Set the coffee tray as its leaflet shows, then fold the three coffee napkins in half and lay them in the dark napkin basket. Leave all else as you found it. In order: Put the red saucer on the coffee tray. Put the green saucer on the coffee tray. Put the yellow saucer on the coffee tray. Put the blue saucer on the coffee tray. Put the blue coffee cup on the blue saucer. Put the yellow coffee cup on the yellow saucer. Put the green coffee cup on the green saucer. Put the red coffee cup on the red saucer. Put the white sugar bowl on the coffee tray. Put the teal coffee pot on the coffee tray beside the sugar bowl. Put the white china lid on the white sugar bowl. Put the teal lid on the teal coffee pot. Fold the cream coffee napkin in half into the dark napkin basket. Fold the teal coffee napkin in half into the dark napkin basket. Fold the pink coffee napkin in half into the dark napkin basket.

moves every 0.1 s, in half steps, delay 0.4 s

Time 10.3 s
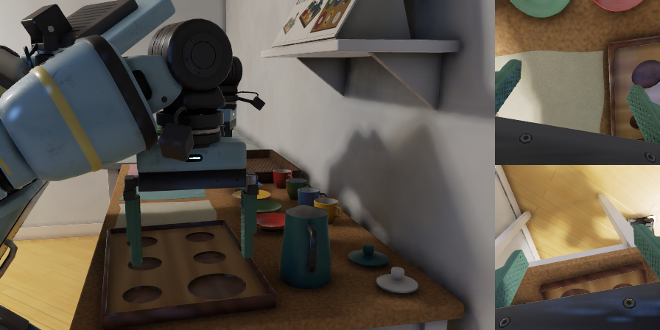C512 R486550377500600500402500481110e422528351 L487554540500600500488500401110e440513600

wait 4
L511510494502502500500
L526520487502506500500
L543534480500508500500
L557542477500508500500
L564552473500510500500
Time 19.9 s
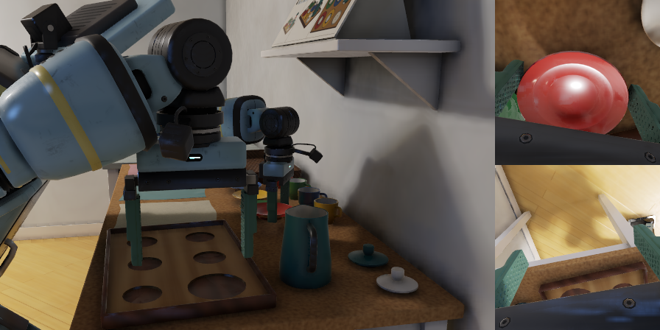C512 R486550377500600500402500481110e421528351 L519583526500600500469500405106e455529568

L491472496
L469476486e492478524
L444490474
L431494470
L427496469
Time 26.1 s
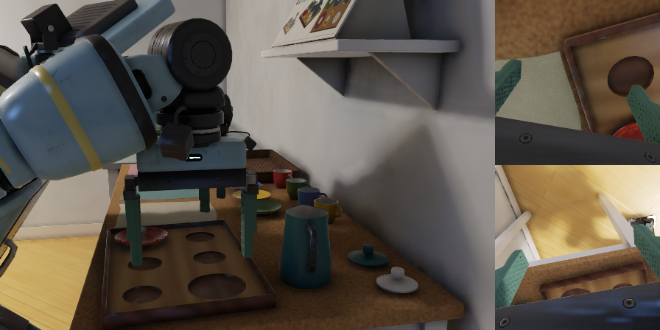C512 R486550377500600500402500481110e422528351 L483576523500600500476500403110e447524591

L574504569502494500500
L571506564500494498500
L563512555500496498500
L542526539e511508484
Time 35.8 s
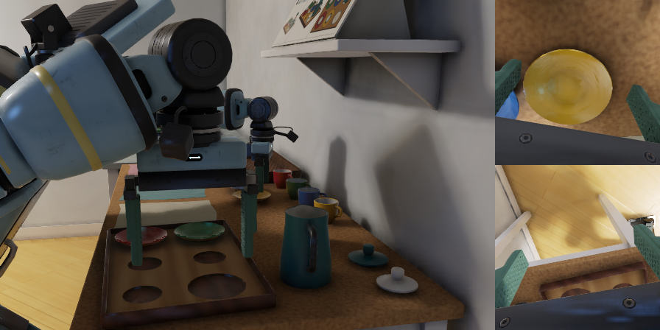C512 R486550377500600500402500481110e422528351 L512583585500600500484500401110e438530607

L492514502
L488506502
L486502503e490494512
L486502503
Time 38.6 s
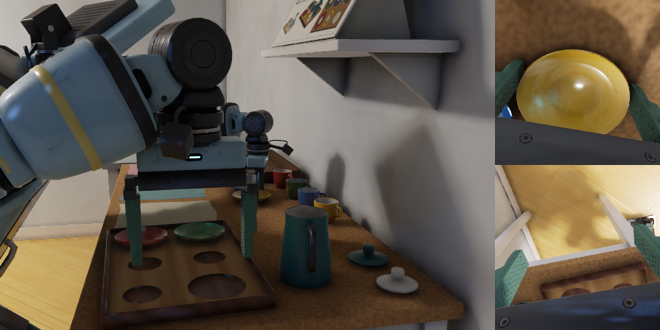C512 R486550377500600500402500481110e422528351 L508590586500600500484500401106e435540609

L492456481
L485462462
L477478445
L471494434
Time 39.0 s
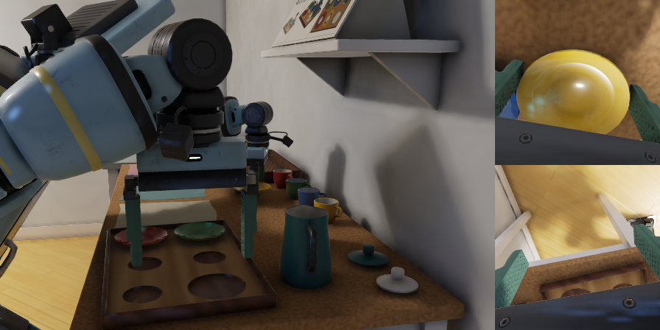C512 R486550377500600500402500481110e422528351 L508582585500600500484500401106e435537609

L470504426
L469504422e506504491
L467502425e510500488
L466500427e511502486
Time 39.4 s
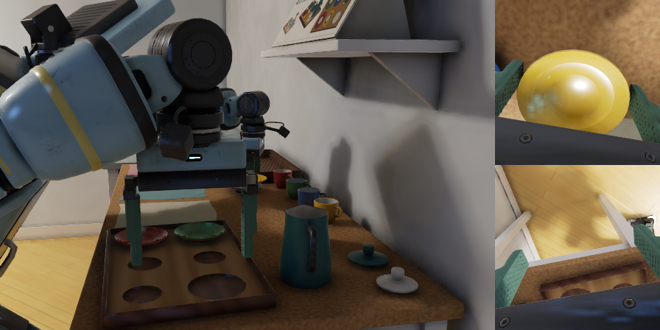C512 R486550377500600500402500481110e422528351 L504577575500600500484500401106e436536609

L466500427e513504483
L467498425
L467500423
L465500423
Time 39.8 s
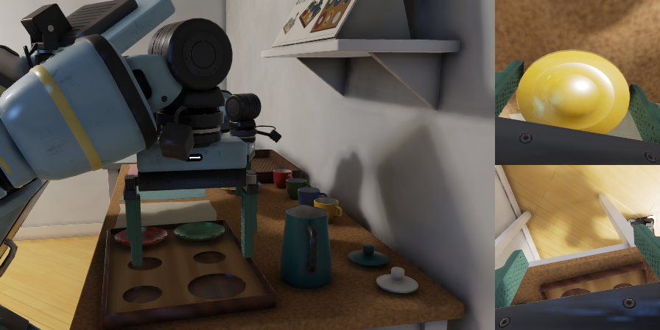C512 R486550377500600500402500481110e422528351 L497578558500600500484500401106e438537606

L467500425
L468502427
L467502425e521498463
L467502425e523486459
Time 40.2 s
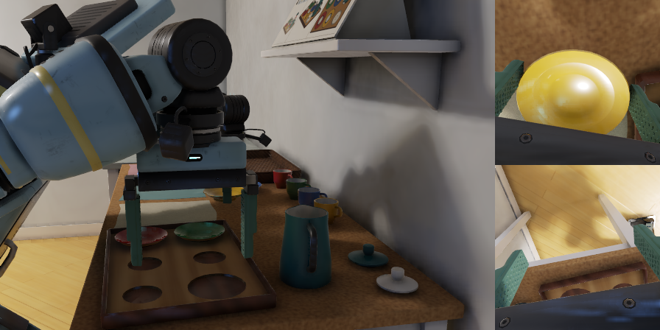C512 R486550377500600500402500481110e422528351 L489578542500600500484500401106e442538601

L467500425e522486457
L467502425e523494451
L468502427
L470500426
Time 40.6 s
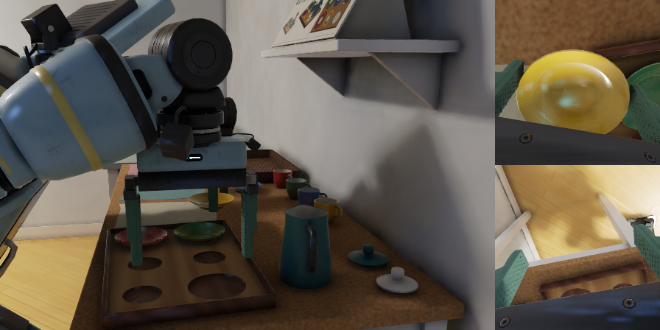C512 R486550377500600500402500481110e422528351 L482578525500600500484500401106e447537592

L472500426
L469502424
L467502425
L468502427
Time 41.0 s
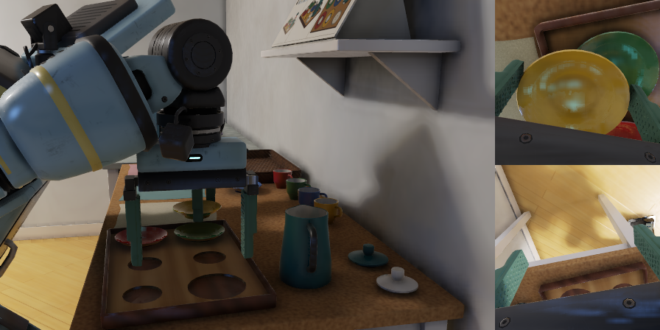C512 R486550377500600500402500481110e422528351 L476578511500600500484500401106e450537584

L470502426
L469500424e508492433
L469502424
L469502424
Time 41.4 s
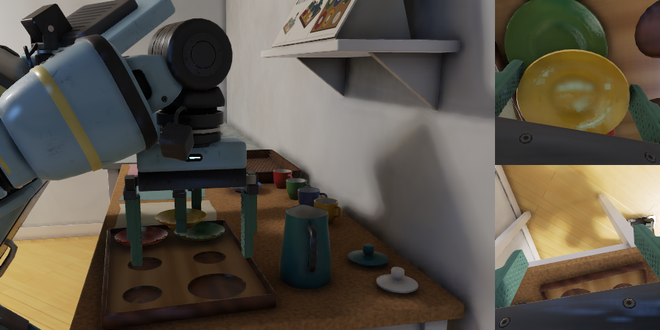C512 R486550377500600500402500481110e422528351 L468579493500600500484500401106e455537568

L470502426
L471502434
L477512454
L487520472
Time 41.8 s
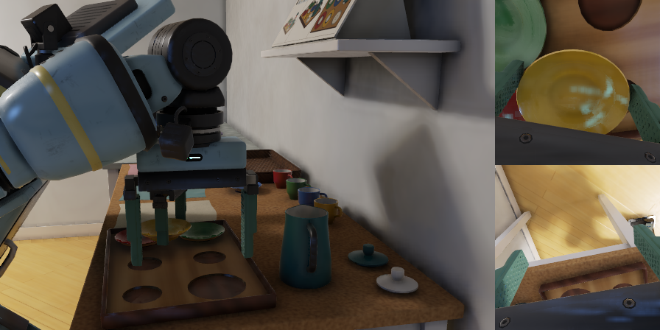C512 R486550377500600500402500481110e422528351 L463579479500600500484500401106e456536556

L493522487e498502492
L497520496e500494500
L500512500e500494502
hold
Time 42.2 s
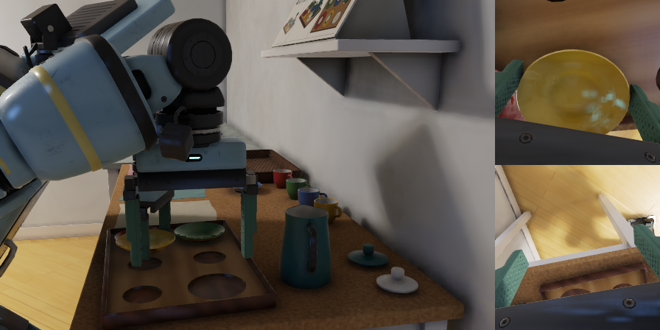C512 R486550377500600500402500481110e422528351 L457582466500600500484500401106e455537542

hold
hold
L500504502
L500510502
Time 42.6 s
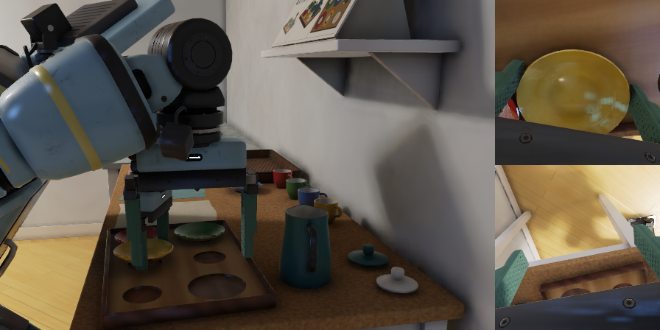C512 R486550377500600500402500481110e421528351 L457585465500600500484500401106e455537542

L500512500
L500512500
L500512500
L500510502
hold
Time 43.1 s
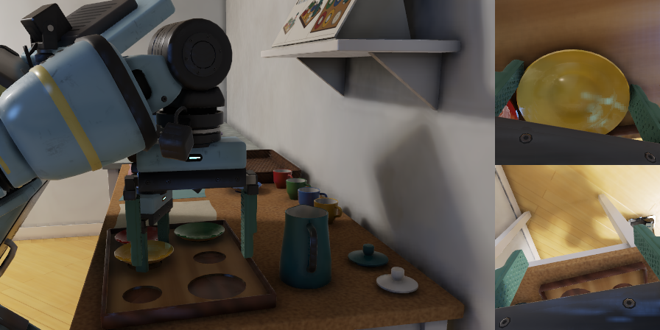C512 R486550377500600500402500481110e421528351 L457586466500600500484500401106e455538543

L500502500
hold
hold
L500502500500500500514
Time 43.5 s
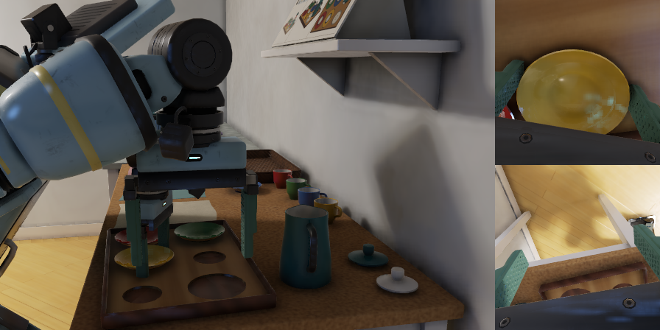C512 R486550377500600500402500481110e421528351 L457588466500600500484500401106e455539543

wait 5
L506496499
L512490498
L510476498
L506464501e500492500
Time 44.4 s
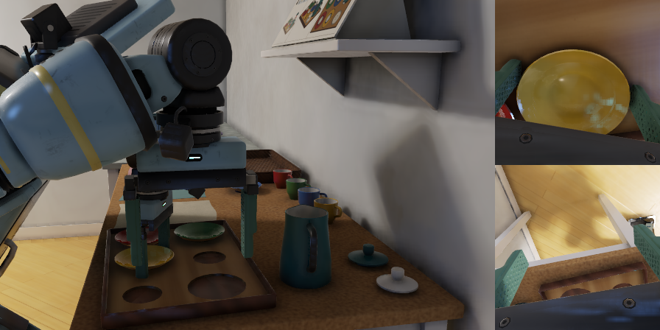C512 R486550377500600500402500481110e421528351 L457589466500600500484500401110e455539543

L509458515
L515462534
L522474561500502500500
L528488584500504500500
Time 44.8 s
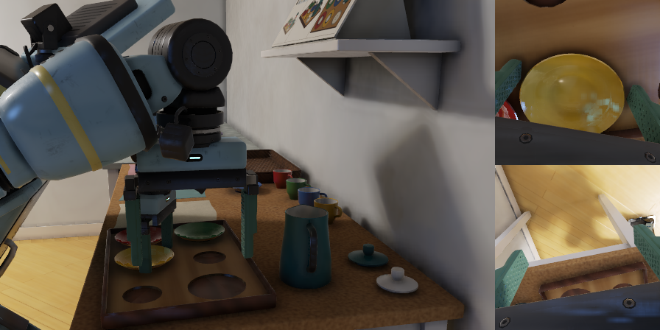C512 R486550377500600500402500481110e421528351 L459584466500600500484500401110e455537542

L531496596500504500500
L529500600
L529498598502502500500
L527496599502504500500
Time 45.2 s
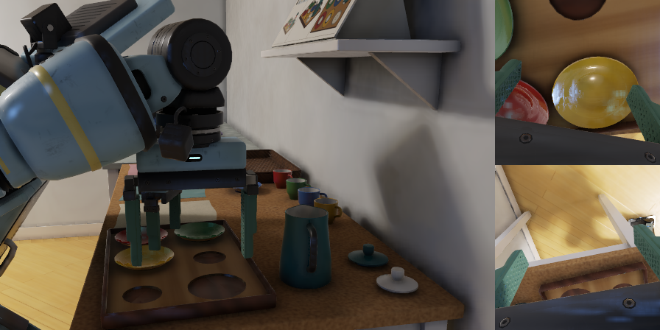C512 R486550377500600500402500481110e421528351 L463578478500600500483500402110e456536554

L527496599500504502500e480496585
L529498598500504502500
L531496598
L531496596500502500500
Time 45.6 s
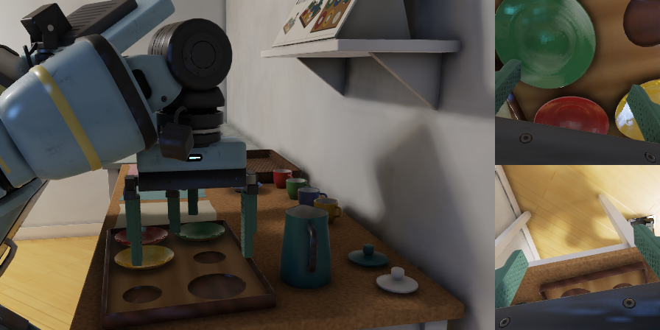C512 R486550377500600500402500481110e421528351 L469577499501600500480500402110e454537574

L533496596500504500500
L533496596
L533494598502502500500
L533494598502502500500e465490553
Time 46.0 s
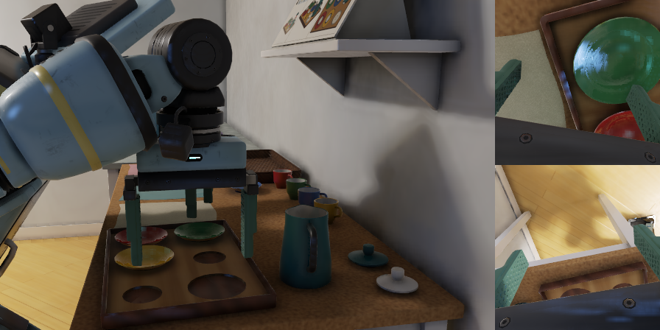C512 R486550377500600500402500481110e421528351 L476577521500600499478499402110e447537591

L533496598500504500500e465490550
L531496598500504500500e464494546
L531496598
L531498596502502500500
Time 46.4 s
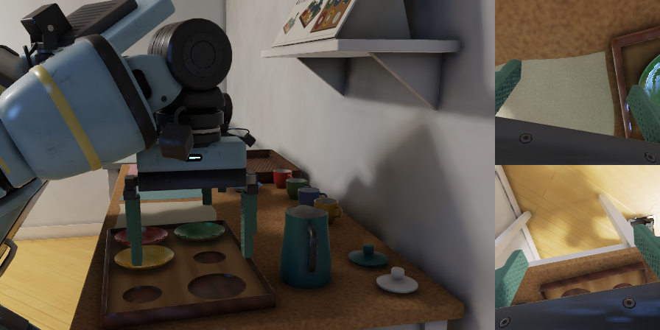C512 R486550377500600500402500481110e421528351 L482576539500600500476500403110e442537601

L533500596502504500500
L533500596500504500500
L533500598
L531498598502502500500e483490516
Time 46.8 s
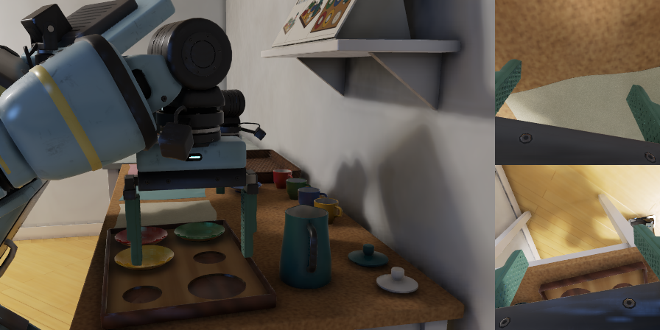C512 R486550377500600500402500481110e422528351 L490575563500600500473500404110e433535612

L529496598502504500500e490486510
L529492598e495488505
L531494598500504498500e498490502
L528498594
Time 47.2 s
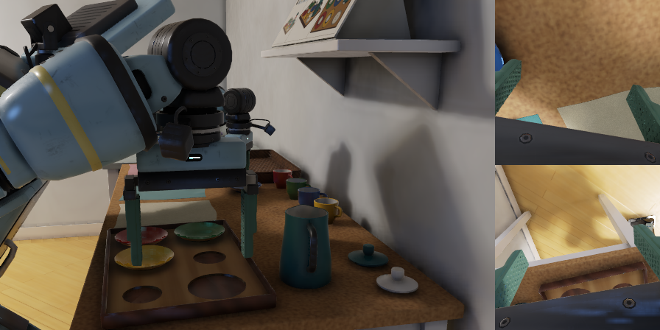C512 R486550377500600500402500481110e422528351 L497575584500600500471500404110e429535616

L523514579502502500500
L519528557
L510538533
L505540513
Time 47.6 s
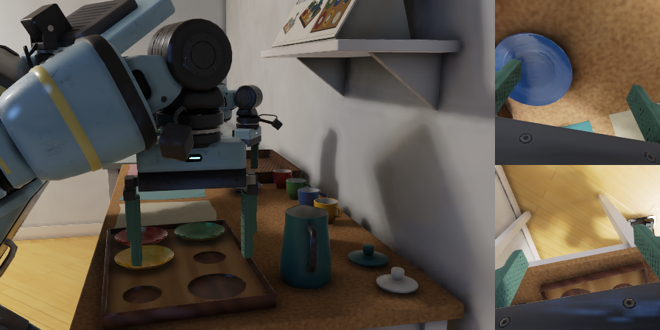C512 R486550377500600500402500481110e421528351 L502574603500600499468499405110e428533617

L501540504
L500538500
L500536498
L498532498
